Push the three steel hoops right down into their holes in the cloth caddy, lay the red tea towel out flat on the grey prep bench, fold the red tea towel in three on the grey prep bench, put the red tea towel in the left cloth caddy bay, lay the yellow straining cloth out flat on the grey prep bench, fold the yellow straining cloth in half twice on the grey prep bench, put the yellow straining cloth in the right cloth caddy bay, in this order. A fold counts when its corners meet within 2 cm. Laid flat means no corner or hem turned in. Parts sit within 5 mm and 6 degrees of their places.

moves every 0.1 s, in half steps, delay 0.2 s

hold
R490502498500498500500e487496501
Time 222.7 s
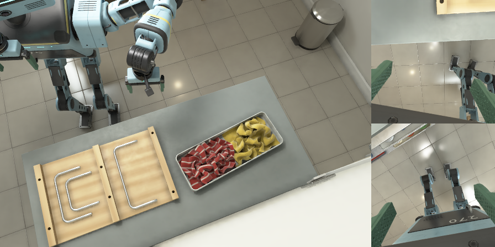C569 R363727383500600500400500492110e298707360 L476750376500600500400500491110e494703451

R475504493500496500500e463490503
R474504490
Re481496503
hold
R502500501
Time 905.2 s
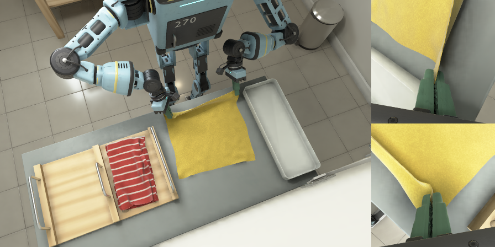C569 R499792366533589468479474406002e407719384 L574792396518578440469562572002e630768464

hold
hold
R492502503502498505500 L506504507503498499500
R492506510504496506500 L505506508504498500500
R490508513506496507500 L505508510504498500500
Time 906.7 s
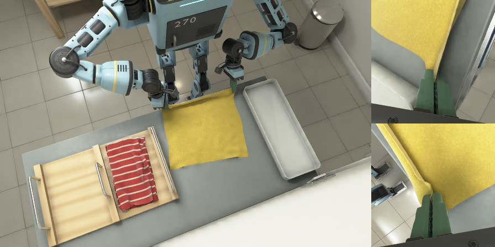C569 R494797379526596491495492400002e406718385 L572798402515585450468553579002e630770466

R493500502
hold
hold
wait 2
R494500500501500503514 L507500503501498498514
R493500502501500503518 L507498503501498498518
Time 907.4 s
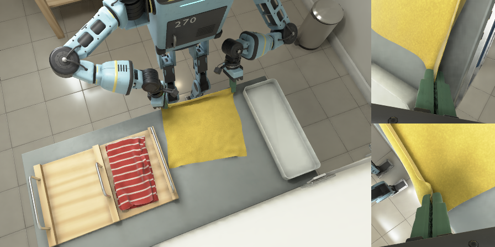C569 R493798380526596492496493400002e407717384 L572799403515585450468552579002e630770465

R496500505501498503500 L500496504
R496500509503498503500 L496494505
R495498513509500504500 L497490507506500502500
R493496517515500506503 L496484509511500504500
R495488519517502507500 L494476515515500506500
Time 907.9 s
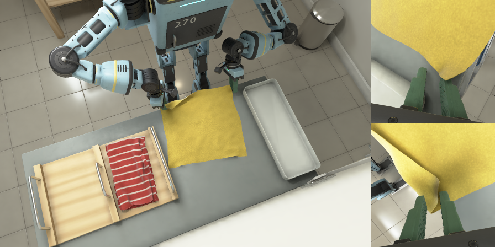C569 R492798381524597494496494400020e406717385 L572798404517585451468552579020e630770465

R495478519519508507500e506482496 L495468518519500507504
R496466511513512505500 L501464513519500507500e508478473
R498460499507516505504 L506462507517500507500e517464468
R498458493505518504500 L507464503517500506500e521458467
R499454491503518503500 L509460499515500506505e522452470
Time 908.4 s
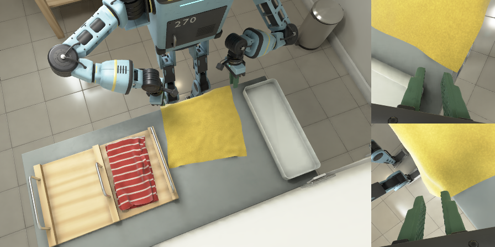C569 R490793385519598506491508401023e407714384 L572791407511592463466539586024e630767461

R498456493503518503500 L509464499513500505500e521452474
R500458494501518503503 L507464498513502505500e519454478
R500466494501516503500 L507470498511502504500e515460482
R500476496501510503500 L504480500507500503500
R499488497 L502492501e507486494
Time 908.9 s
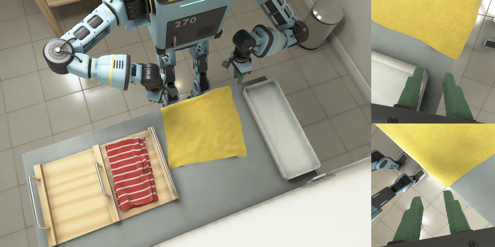C569 R490781384517598506473510404030e405709385 L574781407506597476465525590029e635754453

R500496500500502500500 L500496500502500501504
hold
L500500500500500500497
hold
hold
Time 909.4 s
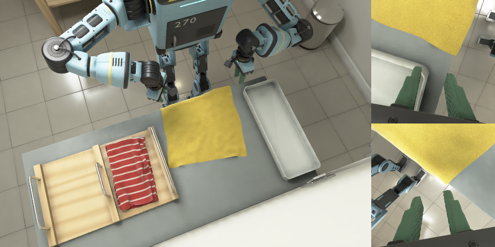C569 R490778383516599505468510406030e405708386 L574778407505598479464521591033e637750451

hold
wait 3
R509498488500504500500 L498494499499494502500
R519496478499508502507 L497488497499488502504e500484489
R526494471497514501500 L496484494501484503500e503472482
R529492468498518499509 L496482494503480503500e503466480
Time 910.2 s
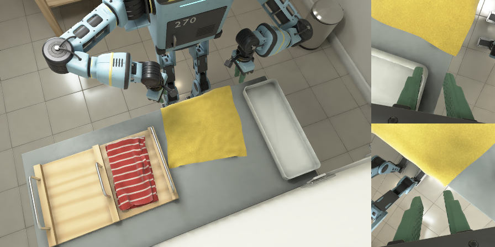C569 R491778381516599505466510406030e406708385 L574777407505598479461521590031e637751451

R534492462496522499500 L495480496502474505500e502466479
R540490453496526500507e542484475 L494476493502468505500e502464479
R544490446496528500500 L492474493502466505500e499462476
R547488445496528500507 L490472492502466505500e497460475
R546490447496528500500 L490472492502466505500e498460478
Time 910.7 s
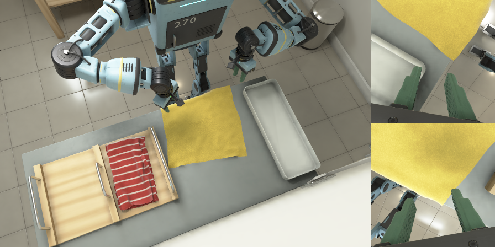C569 R499776372516599500451508413051e415706379 L573772406506598482443518580034e637742446

R546488447494528500507 L490470492502468507504e499458480
R546486447494530500500 L490470492502468507500e498456482
R544486446496530500507 L492472493502466505500e498456484
R543484444496528499500 L491470490502466505500e497454486
R542490446496526500507 L490472492502466505500e498456489
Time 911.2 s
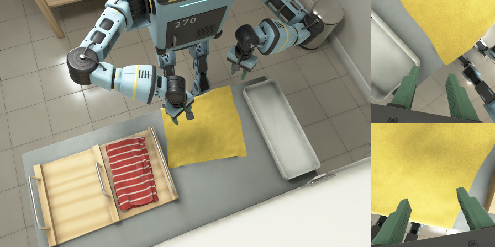C569 R513772356514599490427504432071e429703372 L570764403506599486418513555038e636731440

R542492446494528500500 L492472493502466505500e497454490
R542492448494528500507 L492472493502466507500e498454493
R540492447494528500500 L491474490502468507500e498454493
R540492447496528500507 L491474490502468505504e495456492
R542490448496528500500 L490474492502466505500
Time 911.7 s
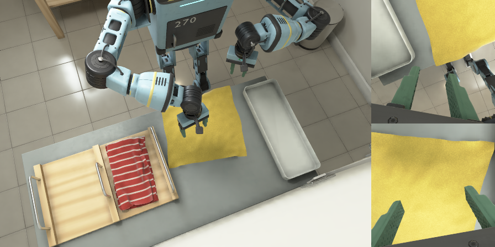C569 R525769341510598483412501453086e444701368 L568756401504599489404507526038e635718437

R541488449494528500507 L489476496502466507500
R534490455494528500500 L493480497502466507500
R529490464494526500500 L493482495502470505500
R522492472496516499500 L493486495501482503500
R517494479 L494490493500494500503
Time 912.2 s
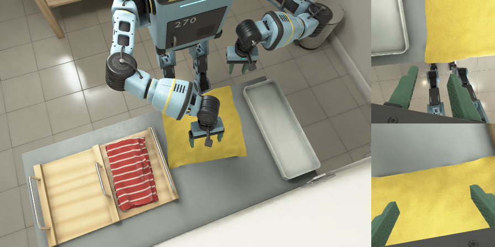C569 R535767328505597477402500479100e460701367 L566750399502600492400501494042e634711435

R509498488500500500500 L497494497
L500498500500500500496
hold
L500500500
hold
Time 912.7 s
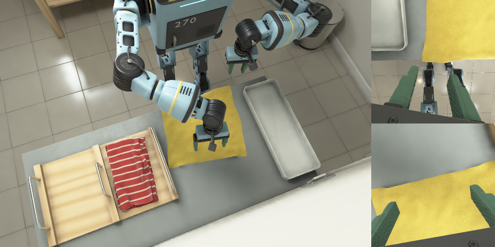C569 R538766324504597476401500483100e466701367 L565748399502600493401501489041e632709433

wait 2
R501502498 L500502500
R503518499502500501500e503518493 L501514498502500501500e503520493
R504540500504500501500e500546478 L501534498504500501500e505552481
R502560501e493570467 L501550498504500501500e506578468
R499556497502500501500e487572467 L501552498502500501500e504584467
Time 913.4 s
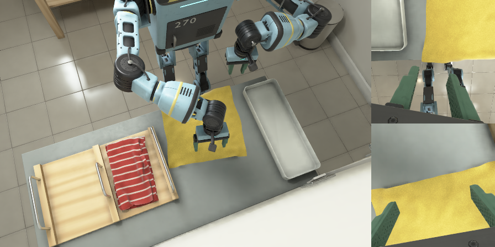C569 R538767324504597476401500483100e466702367 L565749399501600493401501489039e632711433

R500544500e487566473 L500548500e503576471
R499538502498500499500e490560477 L499542502e501564475
R500532500e490556481 L499536502498500499500e500556477
R501530498e494554483 L500534500e500554478
R501530498498500499500e493554484 L498534499498500499500e499552480
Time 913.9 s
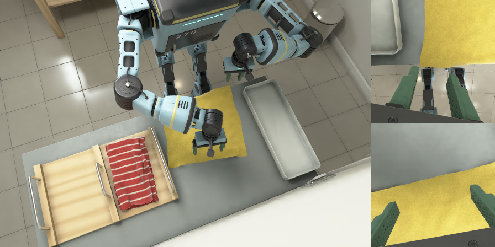C569 R538784324503597478401499483100e463722359 L565764398500600495401500489039e634732425

R500530500e494554487 L500532500e496550481
R500522500498500499500e495550490 L499526502498500499500e498544484
R500512500498500499500e497544490 L499518502498500499500e496534483
R501502498498500499500 L500506500498500499500
hold
